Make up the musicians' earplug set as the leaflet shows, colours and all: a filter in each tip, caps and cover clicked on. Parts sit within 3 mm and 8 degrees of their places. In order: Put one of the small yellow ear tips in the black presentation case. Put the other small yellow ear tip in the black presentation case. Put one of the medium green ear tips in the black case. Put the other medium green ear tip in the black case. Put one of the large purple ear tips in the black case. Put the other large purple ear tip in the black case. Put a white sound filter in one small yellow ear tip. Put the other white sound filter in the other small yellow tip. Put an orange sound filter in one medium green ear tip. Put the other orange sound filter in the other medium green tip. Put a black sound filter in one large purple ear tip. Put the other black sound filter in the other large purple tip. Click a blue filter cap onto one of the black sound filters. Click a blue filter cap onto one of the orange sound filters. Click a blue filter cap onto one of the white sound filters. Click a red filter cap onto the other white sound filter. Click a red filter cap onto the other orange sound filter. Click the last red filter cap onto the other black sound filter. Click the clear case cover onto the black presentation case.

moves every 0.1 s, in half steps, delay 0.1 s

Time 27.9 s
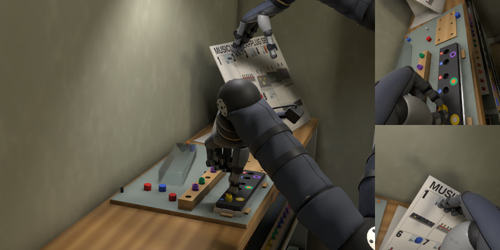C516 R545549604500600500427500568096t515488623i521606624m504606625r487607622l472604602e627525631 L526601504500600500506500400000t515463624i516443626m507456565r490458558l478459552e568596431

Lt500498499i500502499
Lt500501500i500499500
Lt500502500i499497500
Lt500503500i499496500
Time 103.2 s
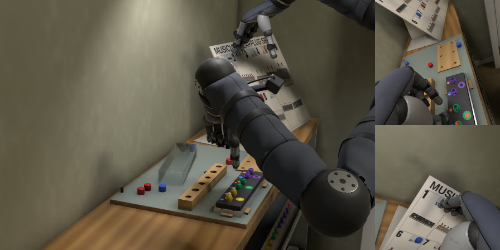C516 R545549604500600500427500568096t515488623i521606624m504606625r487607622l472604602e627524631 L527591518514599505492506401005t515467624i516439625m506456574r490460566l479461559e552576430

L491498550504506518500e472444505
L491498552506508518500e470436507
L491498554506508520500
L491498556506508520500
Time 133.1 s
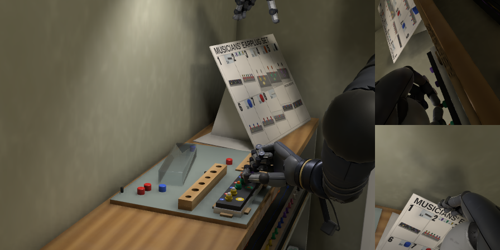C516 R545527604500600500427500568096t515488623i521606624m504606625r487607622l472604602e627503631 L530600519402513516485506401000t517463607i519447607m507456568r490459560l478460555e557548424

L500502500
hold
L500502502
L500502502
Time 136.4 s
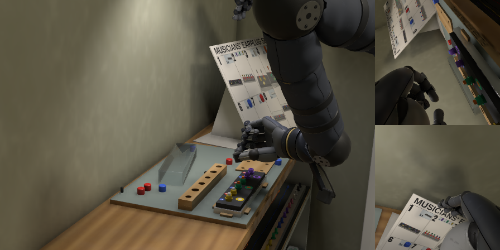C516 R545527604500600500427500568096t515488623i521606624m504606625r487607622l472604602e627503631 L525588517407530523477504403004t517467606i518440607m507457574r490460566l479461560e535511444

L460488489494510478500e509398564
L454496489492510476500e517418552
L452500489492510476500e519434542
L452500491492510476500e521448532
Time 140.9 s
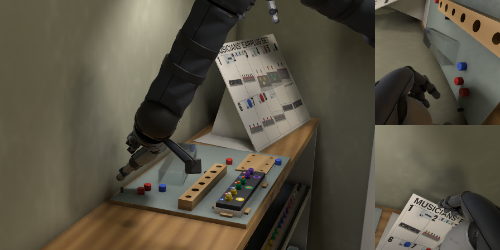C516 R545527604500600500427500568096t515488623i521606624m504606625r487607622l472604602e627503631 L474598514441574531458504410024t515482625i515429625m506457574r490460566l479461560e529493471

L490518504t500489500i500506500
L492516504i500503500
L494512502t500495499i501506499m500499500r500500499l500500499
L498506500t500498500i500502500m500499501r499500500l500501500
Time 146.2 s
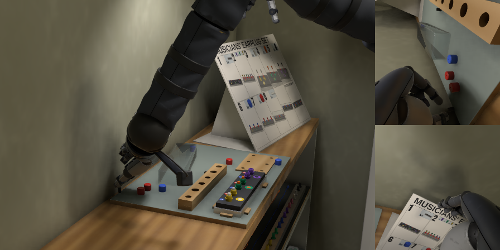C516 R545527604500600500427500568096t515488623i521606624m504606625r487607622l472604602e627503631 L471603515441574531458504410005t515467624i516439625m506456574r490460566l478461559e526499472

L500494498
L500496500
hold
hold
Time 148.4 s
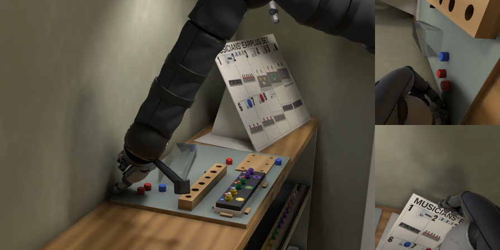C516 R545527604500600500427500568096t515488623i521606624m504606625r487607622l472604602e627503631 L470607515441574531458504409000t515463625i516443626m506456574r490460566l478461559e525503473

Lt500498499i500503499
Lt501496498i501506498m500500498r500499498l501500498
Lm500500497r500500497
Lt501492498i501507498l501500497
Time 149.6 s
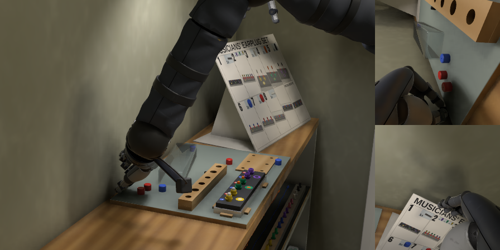C516 R545527604500600500427500568096t515488623i521606624m504606625r487607622l472604602e627503631 L471607515441574531458504409000t515462624i516445626m506456568r491459560l479460554e525502472

L508500496
L506500498
hold
hold
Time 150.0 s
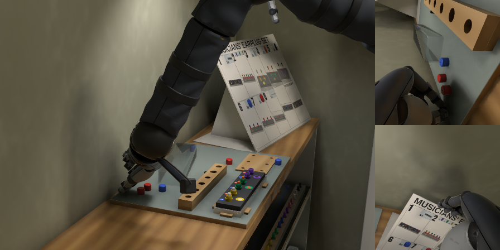C516 R545527604500600500427500568096t515488623i521606624m504606625r487607622l472604602e627503631 L473607514440574531458504409000t515462624i516445626m506456568r491459560l479460554e526501471

L500502500
L500504500
L500504500
hold
hold
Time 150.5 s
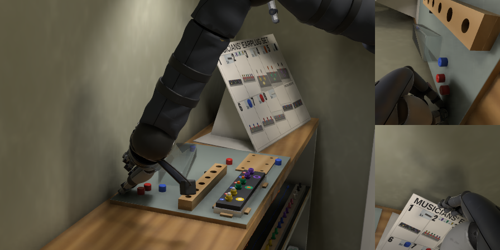C516 R545527604500600500427500568096t515488623i521606624m504606625r487607622l472604602e627503631 L473607514441574531458504409000t515462624i516445626m506456568r491459560l479460554e526502471

Lt501495499i501505499
Lt500498500i500502500
Lt500501500i500499500
Lt500502500i500498500
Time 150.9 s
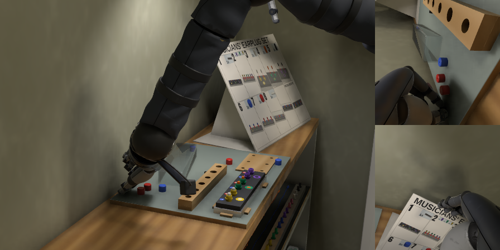C516 R545527604500600500427500568096t515488623i521606624m504606625r487607622l472604602e627503631 L473607514440574531458504409000t515462625i516444626m506456568r491459560l479460554e526502471

Lt500503499i500497499
Lt500504500i499496500
L500500500i499496500
Lt500502500m500500502r500500502l500500502
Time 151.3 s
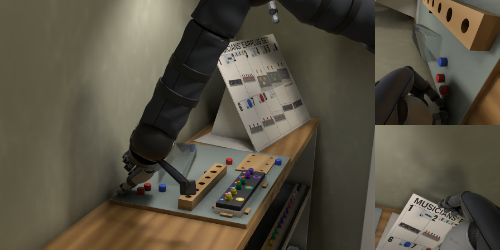C516 R545527604500600500427500568096t515488623i521606624m504606625r487607622l472604602e627503631 L473607514441574531458504409002t514466624i516441626m506456568r491459560l479460554e526502471

Lm500501504r500502503l500500503
Lm500501505r500502503
Li500500499r500501503
Lm500500502r499499503l500500502
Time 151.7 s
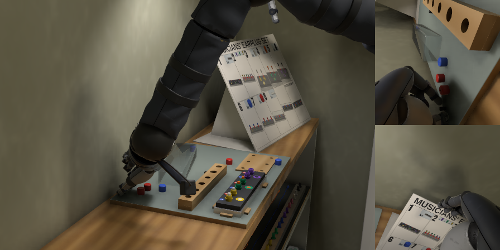C516 R545527604500600500427500568096t515488623i521606624m504606625r487607622l472604602e627503631 L473607514441574531458504409004t514467624i515439626m506457572r491461563l479460557e526502471

Lm500500501r500500502
Lm500500501r500499502
Ll500501501
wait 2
L498500500
hold
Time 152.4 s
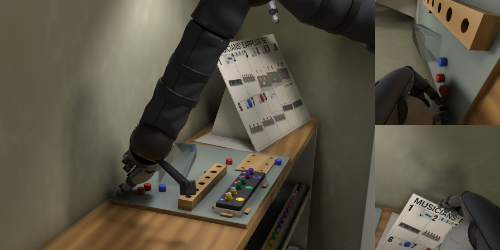C516 R545527604500600500427500568096t515488623i521606624m504606625r487607622l472604602e627503631 L473607514441574531458504409004t515467624i516440625m506457574r490460566l478461559e526502471

L498500502
hold
hold
hold
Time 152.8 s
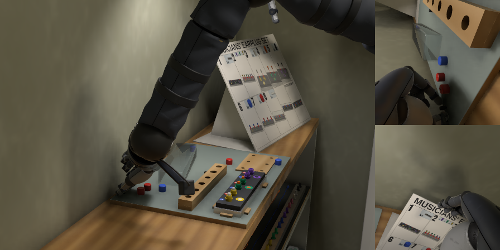C516 R545527604500600500427500568096t515488623i521606624m504606625r487607622l472604602e627503631 L472607514440574531458504409004t514467624i516440625m506457574r490460566l478461559e526502471

Lt500495500i500503500
hold
Li500504500
Lt500496500i500504500
Lt500496500i500504500
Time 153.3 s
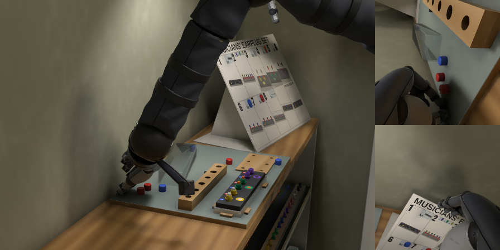C516 R545527604500600500427500568096t515488623i521606624m504606625r487607622l472604602e627503631 L472607514441574531458504409000t515463624i516443625m506457574r490460566l478461559e526502471

Lt501498499i500501499
Lt501496498i501504498m500500498r500500498l501500498
Lm500500497r500500497
Lt501494499i501506499m500500497l501500497
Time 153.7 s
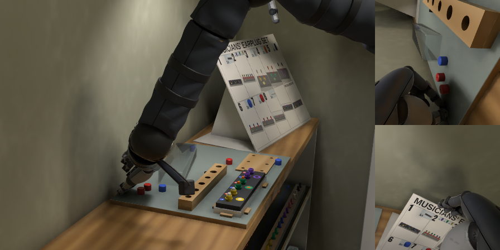C516 R545527604500600500427500568096t515488623i521606624m504606625r487607622l472604602e627503631 L472607514441574531458504409000t515462624i516444625m506457573r490460565l479461558e526502471

L500498500m500500497r500500497
Lm500500497r500500497l500500498
Lm500500497
hold
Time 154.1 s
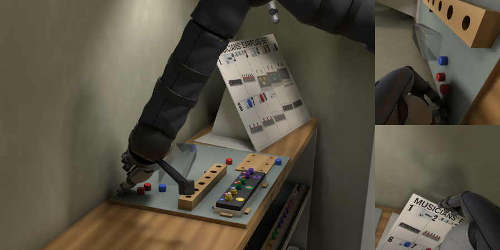C516 R545527604500600500427500568096t515488623i521606624m504606625r487607622l472604602e627503631 L472607514441574531458504409000t515461625i516444626m507456569r491460561l479460555e526502471

L500494500r499499498l500499499
L500484500
L502472500
L502466502
L502464502
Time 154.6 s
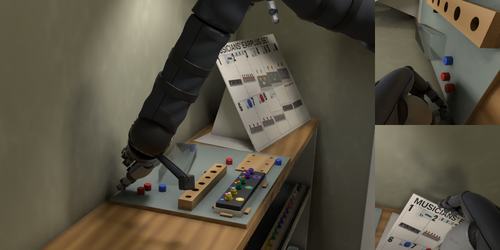C516 R545527604500600500427500568096t515488623i521606624m504606625r487607622l472604602e627503631 L472604514441574531458504409000t515461625i516444626m507457568r490459560l479459554e527499471

L504464502
L512472502
L530484505
L544492507e514476496
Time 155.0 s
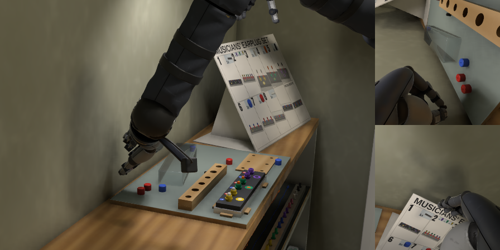C516 R545527604500600500427500568096t515488623i521606624m504606625r487607622l472604602e627503631 L474597515441574531458504409000t515461625i516444626m507457568r490459560l478459554e529493471

L550496509500502500500e512478494
L554498511
L556500509500502500500
L558500509500504500500
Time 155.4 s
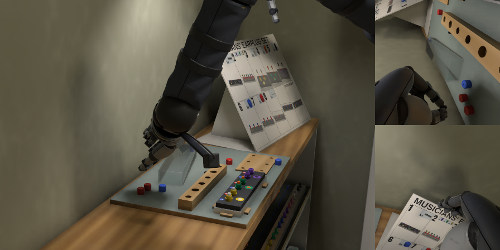C516 R545527604500600500427500568096t515488623i521606624m504606625r487607622l472604602e627503631 L484595517441574532457504410000t515461625i516444626m507457568r490459560l478459554e532488469

L560498511
L562498511500504498500
L562500511
L560500511500504500500e510492490
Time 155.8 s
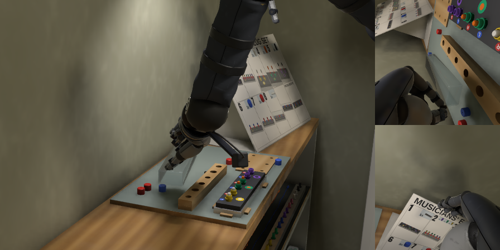C516 R545527604500600500427500568096t515488623i521606624m504606625r487607622l472604602e627503631 L498595519442574533455504411000t515461625i516444626m507457568r490459560l478459554e535485465

L560498509e510492492
L558498511500504500500
L558498511
L556498511500504500500
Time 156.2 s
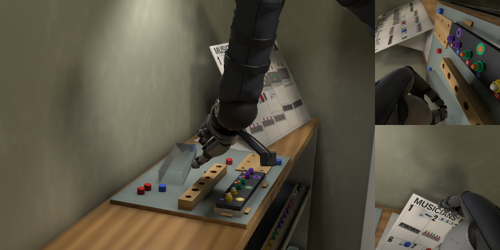C516 R545527604500600500427500568096t515488623i521606624m504606625r487607622l472604602e627503631 L511595521442574534452504412000t515461625i516444626m507457568r490459560l478459554e537484462

L556498511e504498496
L554498511
L550500511500502498500
L546500509
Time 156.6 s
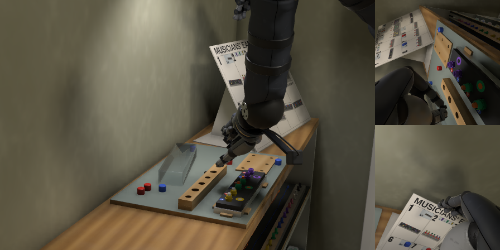C516 R545527604500600500427500568096t515488623i521606624m504606625r487607622l472604602e627503631 L524595524443574535451504413000t515461625i516444626m507457568r490459560l478459554e539484460

L544500507500502500500e496502504
L538502507e494504506
L530506505e492510502
L520512504e488518498
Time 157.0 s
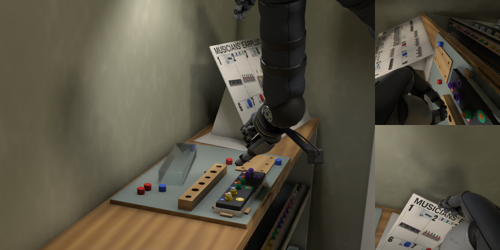C516 R545527604500600500427500568096t515488623i521606624m504606625r487607622l472604602e627503631 L533595526443574536450504414000t515461625i516444626m507457568r490459560l478459554e538485460

L510518502e486524496
L502516500e490520496
L500508500
hold
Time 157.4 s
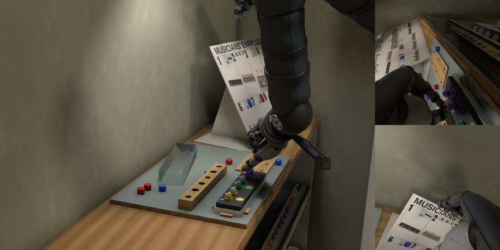C516 R545527604500600500427500568096t515488623i521606624m504606625r487607622l472604602e627503631 L536598526443574536450504414000t515461625i516444626m507457568r490459560l478459554e535489460

hold
hold
hold
L500502500
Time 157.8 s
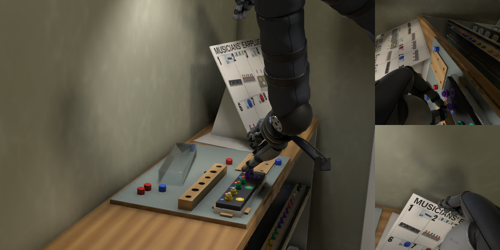C516 R545527604500600500427500568096t515488623i521606624m504606625r487607622l472604602e627503631 L536598526443574536450504414000t515461625i516444626m507457568r490459560l478459554e535489460

hold
L502502500
L502502500
L500504500
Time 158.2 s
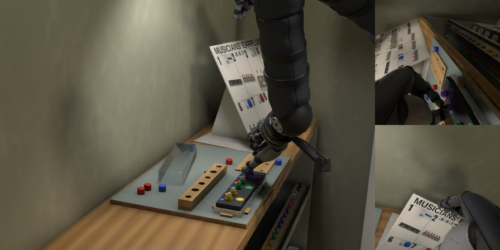C516 R545527604500600500427500568096t515488623i521606624m504606625r487607622l472604602e627503631 L536599526443574536450504414000t515461625i516444626m507457568r490459560l478459554e535490460

L500504500
hold
L500502500
L500502500
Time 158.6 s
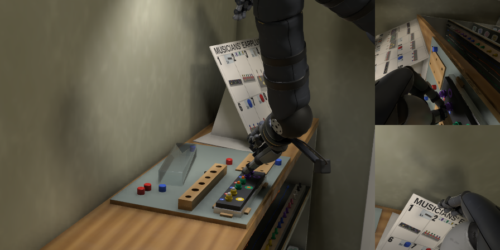C516 R545527604500600500427500568096t515488623i521606624m504606625r487607622l472604602e627503631 L536600526443574536450504414000t515461625i516444626m507457568r490459560l478459554e535491459

L500502500
hold
hold
Lt500496499i501504499
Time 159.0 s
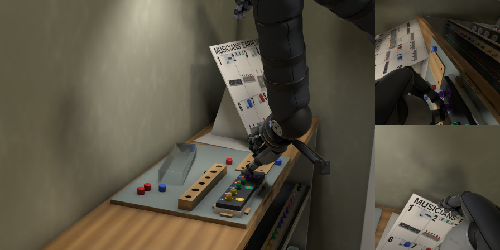C516 R545527604500600500427500568096t515488623i521606624m504606625r487607622l472604602e627503631 L536600526443574536450504414000t515461625i516444626m507457568r490459560l478459554e534491459

Lt500499500i500501500
Lt500501500i500499500
Lt500502500i499498500
Lt500503500i499497500
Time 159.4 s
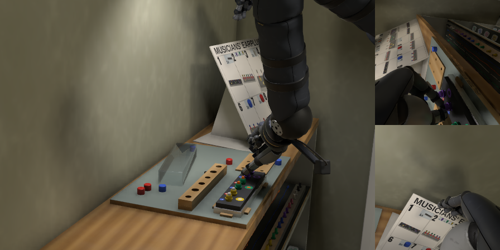C516 R545527604500600500427500568096t515488623i521606624m504606625r487607622l472604602e627503631 L536600526443574536450504414000t515462625i516443626m507457568r490459560l478459554e534491459

Lt500504500i499496500
Lt500504500i500497500m500500502r500500502l500500502
Lm500500504r500502503l500502503
Lm500500505r500502503
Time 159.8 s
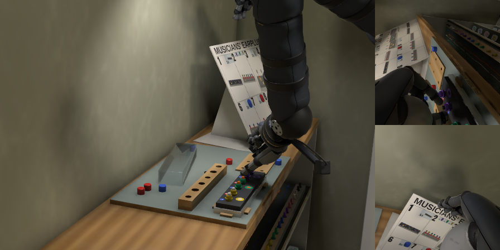C516 R545527604500600500427500568096t515488623i521606624m504606625r487607622l472604602e627503631 L536600526443574536450504414003t515466625i516439626m507457569r490459561l478460555e534491459

Lm500501503r500501503l501501503
Li500501499m500500502
hold
Lm500499501r500499501l500500501
Lr500499501
hold
Lr500500501
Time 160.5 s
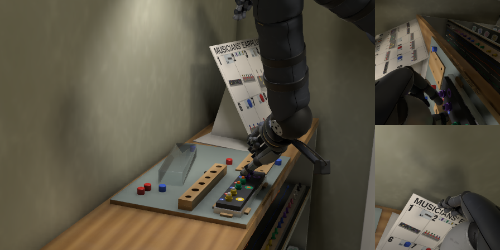C516 R545527604500600500427500568096t515488623i521606624m504606625r487607622l472604602e627503631 L536600526443574536450504414004t515467625i516440625m507456574r490460565l478461559e534491459

Le506508478
Le513518454
Le517522448
Le517524450
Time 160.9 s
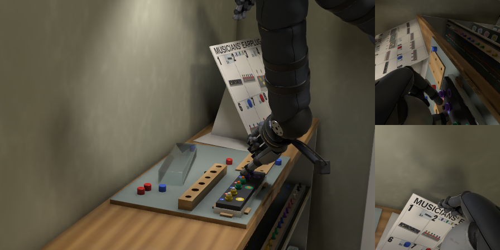C516 R545527604500600500427500568096t515488623i521606624m504606625r487607622l472604602e627503631 L536600526443574536450504414004t515467625i516440625m507456574r490460566l478461559e536493454

L502498500e515520460
L500494500e512504480
L500488500e508490498
L500484500e506480504
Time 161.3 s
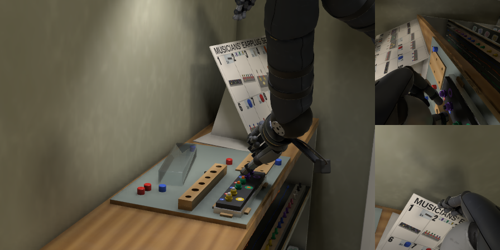C516 R545527604500600500427500568096t515488623i521606624m504606625r487607622l472604602e627503631 L536599526444574536450504414004t515467625i516440625m507456574r490460566l478461559e539497446

L500482502e508480504
L498482502e508480504
L496484502500500498500e508480504
L490488506496498490500
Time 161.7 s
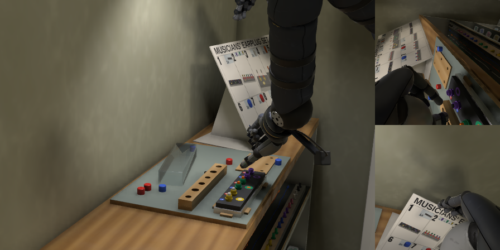C516 R545527604500600500427500568096t515488623i521606624m504606625r487607622l472604602e627503631 L536595526444574536450504414004t515467625i516440625m507456574r490460566l478461559e541492447

L484490512492498484500
L480494516492498480500
L476496516492496478500
L470496515490496478500e518592420
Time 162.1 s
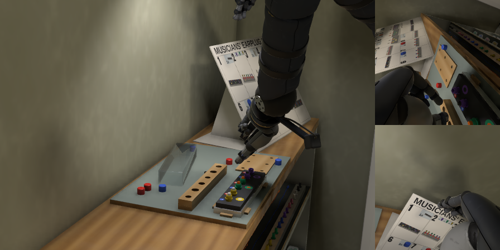C516 R545527604500600500427500568096t515488623i521606624m504606625r487607622l472604602e627503631 L532594529453583531452505413004t515467625i516440625m507456574r490460566l478461559e542491445

L470498515488496478500e518630414
L474498517490496476500e501614458
L474498519487498474500
L472498523488498474500
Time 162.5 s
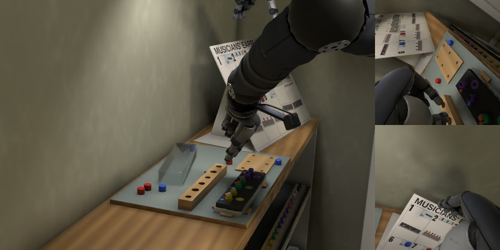C516 R545527603500600500427500568096t515488623i521606624m504606625r487607622l472604602e627503631 L527594532468592523456507411004t515467625i516440625m507456574r490460566l478461559e545513432

L472498521488496474500
L470498519487496474500
L470498517488496476500
L470500517488496476500e483594548
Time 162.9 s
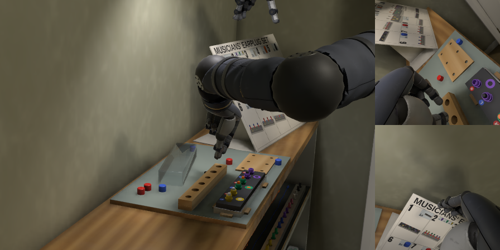C516 R545527604500600500427500568096t515488623i521606624m504606625r487607622l472604602e627503632 L521593537487598514459507409004t515467625i516440625m507456574r490460566l478461559e542538435

L472500519488496476500
L476500518488498476500
L478500516490498478500
L484508512490496480500
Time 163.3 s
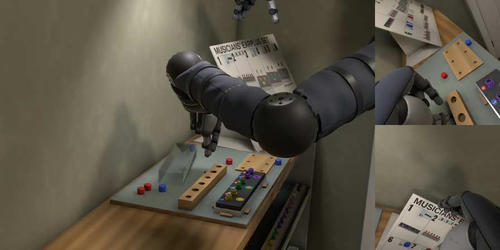C516 R545527604500600500427500568096t515488623i521606624m504606625r487607622l472604602e627503631 L515594540505600504462506408004t515467625i516440625m507456574r490460566l478461559e537554446

L488514508490496480500
L492518504492498482500
L498520502494498488500
L500518500
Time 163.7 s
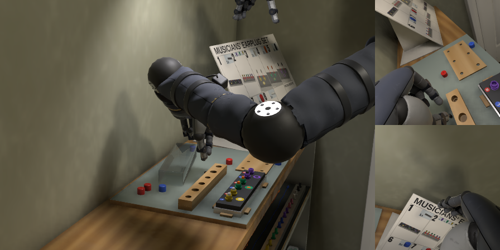C516 R545527604500600500427500568096t515488623i521606624m504606625r487607622l472604602e627503631 L513597541520598498465505406004t515467625i516440625m507456574r490460566l478461559e535559455

L500518500500500498500
L500516500
L500512500
L500506500
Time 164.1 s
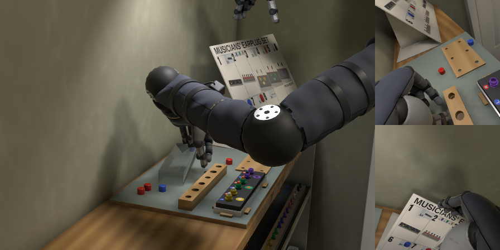C516 R545527604500600500427500568096t515488623i521606624m504606625r487607622l472604602e627503631 L514600541522598498466505406004t515467625i516440625m507456574r490460566l478461559e535561456

hold
hold
L500500500
L500504500
L498508500
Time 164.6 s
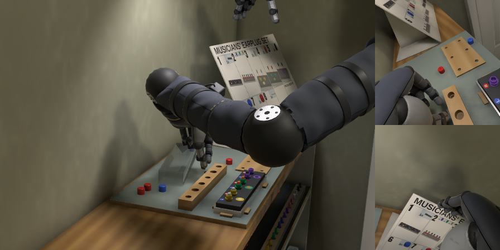C516 R545527604500600500427500568096t515488623i521606624m504606625r487607622l472604602e627503631 L514601541521598498466505406004t515467625i516440625m507456574r490460566l478461559e535561456

L498512500
L500512500
L502510502
L500510502
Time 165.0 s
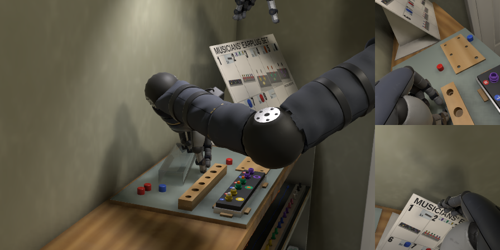C516 R545527604500600500427500568096t515488623i521606624m504606625r487607622l472604602e627503631 L513604541521598498466505406004t515467625i516440625m507456574r490460566l478461559e535562456

L500512500
L502512500
L502510500
L500508500
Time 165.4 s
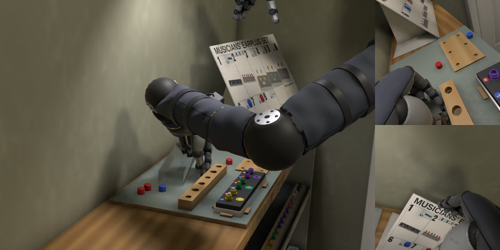C516 R545527604500600500427500568096t515488623i521606624m504606625r487607622l472604602e627503631 L513606542521598498466505406004t515467625i516440625m507456574r490460566l478461559e536563456

hold
L500500500
hold
Lt500500499
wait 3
Li500499500
